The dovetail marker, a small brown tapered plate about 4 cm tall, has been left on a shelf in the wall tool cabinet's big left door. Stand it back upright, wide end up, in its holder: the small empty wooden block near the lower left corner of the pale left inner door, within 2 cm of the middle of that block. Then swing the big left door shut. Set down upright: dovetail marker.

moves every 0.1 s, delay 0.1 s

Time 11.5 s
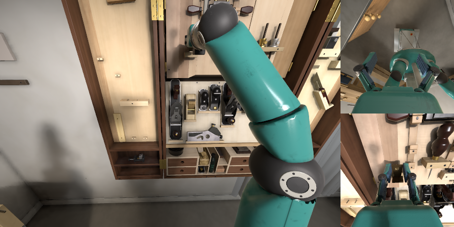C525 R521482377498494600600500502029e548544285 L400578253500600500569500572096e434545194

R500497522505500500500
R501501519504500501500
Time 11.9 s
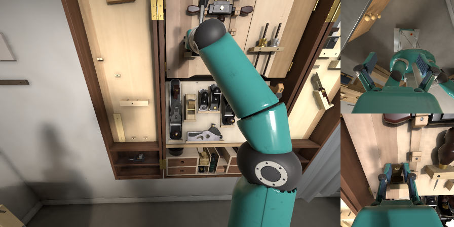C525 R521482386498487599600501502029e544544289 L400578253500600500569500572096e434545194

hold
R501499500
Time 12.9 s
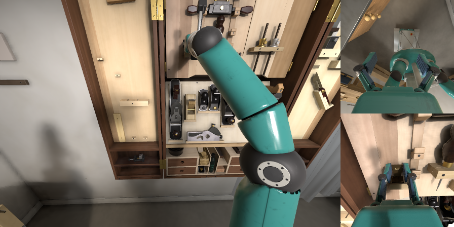C525 R520484388498487599600500502029e545544288 L400578253500600500569500572096e434545194

R500502501494500500500
R500502503492500500500
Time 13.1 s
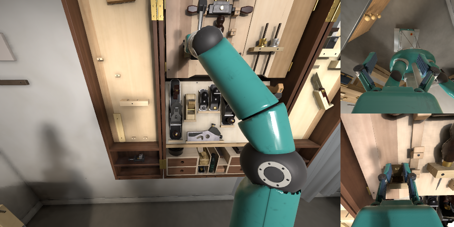C525 R520484388498488599600500502029e545544289 L400578253500600500569500572096e434545194

R500503503491500500500
R500502502494500499500
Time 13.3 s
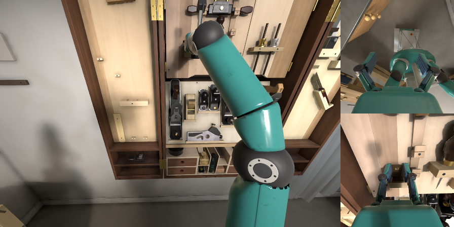C525 R520485388498495600600500502029e541545291 L400578253500600500569500572096e434545194

R500499500
hold
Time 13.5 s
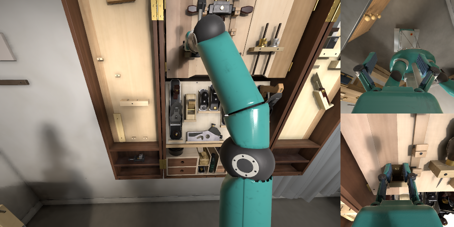C525 R520486389498500600600500502029e536546294 L400578253500600500569500572096e434545194

hold
R500499500500500500515
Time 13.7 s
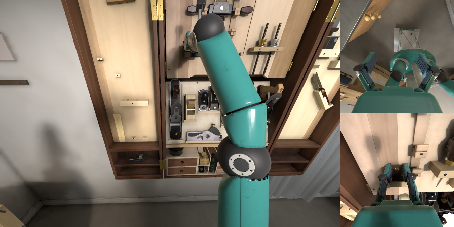C525 R520486389498500600600500502029e536546294 L400578253500600500569500572096e434545194

R500499500500500500507
hold
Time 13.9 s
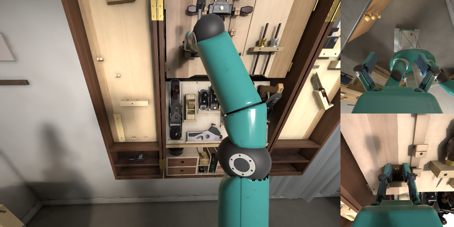C525 R520486389498500600600500502029e536546294 L400578253500600500569500572096e434545194

hold
hold
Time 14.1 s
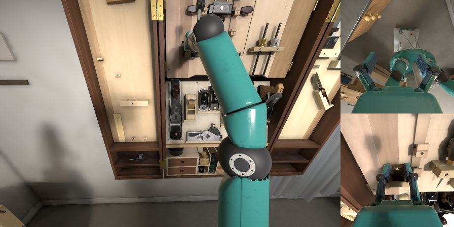C525 R520486389498500600600500502036e536546294 L400578253500600500569500572096e434545194

hold
R501498499
hold
R502498499
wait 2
